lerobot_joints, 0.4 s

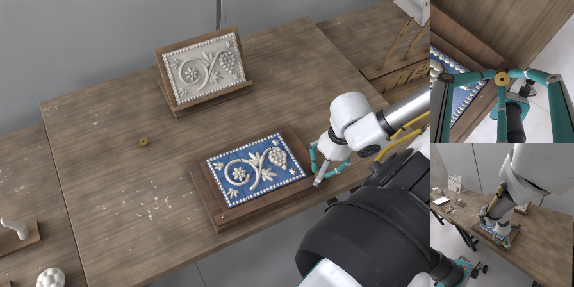R joints 6 103 -69 134 45 -39 -111, 216 -467 59, 0 0 -100, -98 20 0, 25, tips 0 -19 199, 16 9 199, -16 9 199. Torso joints 515. Base. Camera 51 97 997, 40 -37 -84, -68 -73 0
{"j1.pos": 6.2, "j2.pos": 103.0, "j3.pos": -68.7, "j4.pos": 133.9, "j5.pos": 45.2, "j6.pos": -39.1, "j7.pos": -111.2, "grip.pos": 14, "thumb_x.pos": 0.0, "thumb_y.pos": -18.8, "thumb_z.pos": 199.2, "index_x.pos": 16.2, "index_y.pos": 9.2, "index_z.pos": 199.5, "middle_x.pos": -16.4, "middle_y.pos": 9.1, "middle_z.pos": 199.1, "t1.pos": 514.8, "forward.pos": 0.0, "left.pos": 0.0, "turn_left.pos": 0.0}

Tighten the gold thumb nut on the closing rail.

{"j1.pos": 6.2, "j2.pos": 102.9, "j3.pos": -68.6, "j4.pos": 133.9, "j5.pos": 45.3, "j6.pos": -39.3, "j7.pos": -111.0, "grip.pos": 23, "thumb_x.pos": 0.0, "thumb_y.pos": 16.0, "thumb_z.pos": 183.4, "index_x.pos": -27.7, "index_y.pos": -16.3, "index_z.pos": 175.0, "middle_x.pos": 26.5, "middle_y.pos": -15.4, "middle_z.pos": 175.5, "t1.pos": 514.9, "forward.pos": 0.0, "left.pos": 0.2, "turn_left.pos": 0.0}
